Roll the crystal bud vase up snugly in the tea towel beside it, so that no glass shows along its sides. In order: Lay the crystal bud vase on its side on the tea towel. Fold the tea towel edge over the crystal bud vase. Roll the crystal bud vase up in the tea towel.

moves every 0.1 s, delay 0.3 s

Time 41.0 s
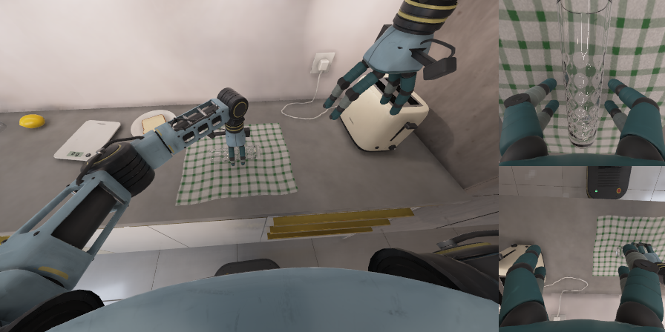C556 R559555328500600500401500488112t519434631i519566631m481566631r481434631e601500263 L488626352500600501489499599071t518544631i519457631m481456631r481544631e435571296

L492465486
L485472474
L480482464
L477488458
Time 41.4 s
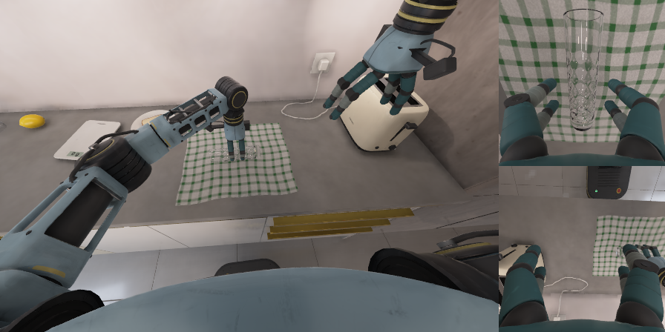C556 R559555328500600500401500488112t519434631i519566631m481566631r481434631e601500263 L487615351500600500489500599072t518544631i519457631m481456631r481544631e433568297

L477493456e460505487
L477496456499500500500e459498486
L477501455
L477506456
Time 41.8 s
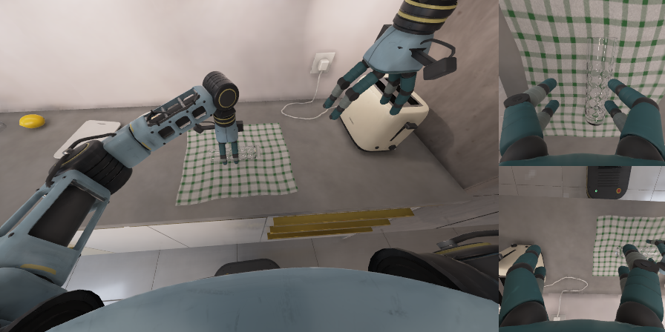C555 R559555328500600499401500488112t519434631i519566631m481566631r481434631e602500263 L481610339500600501489499599072t518544631i519457631m481456631r481544631e421570294

L478512458
L480515463
L484515471
L488513479
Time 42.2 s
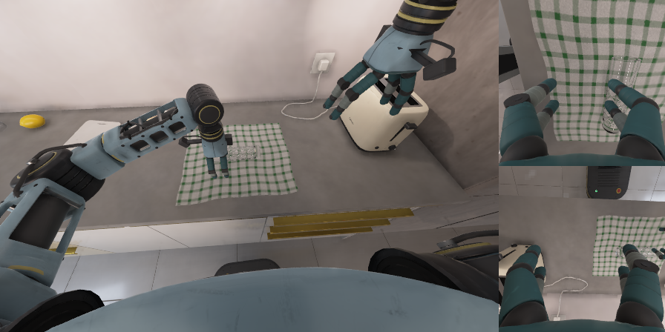C555 R559556328500600499401500488112t519434631i519566631m481566631r481434631e602500263 L474612326500600501488499599072t518544631i519457631m481456631r481544631e408570288

L493508487
hold
hold
hold
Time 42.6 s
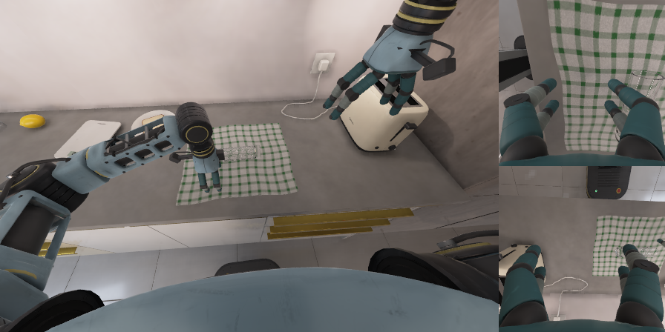C555 R559556328500600500401500488112t519434631i519566631m481566631r481434631e602500264 L470616319500600500489500599072t518544631i519457631m481456631r481544631e403573284

hold
hold
hold
L500500499
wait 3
R498500499500498503500
R496502499501495507500e505504498
R493503500502491512500e509507496
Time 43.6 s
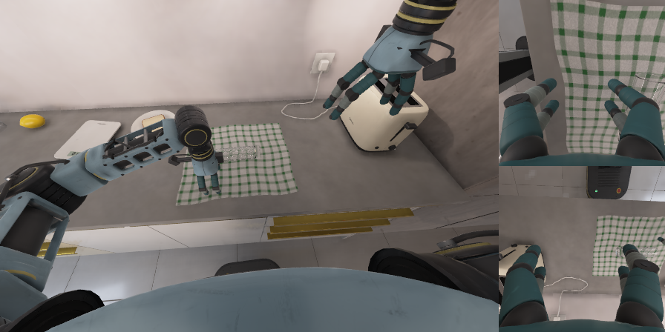C555 R559556328500600500401500488112t519434631i519566631m481566631r481434631e602500263 L470616318500600500489500599072t518544631i519457631m481456631r481544631e402573283

R489504501505487518500e513511493
R485504502507483524500e518516491
R480502504511480530500e523521489
R475499506516477535500e526527489
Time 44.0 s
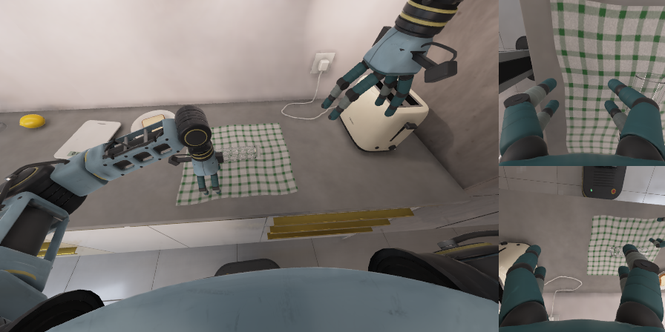C555 R557556328489599501403489480112t519434631i519566631m481566631r481434631e604502262 L470616318500600500489500599072t518544631i519457631m481456631r481544631e403573283

R471493509522476539500e529533488
R469487512529477542500e530540488
R468479516536480545500e530546490
R469472519542485546500e529553492
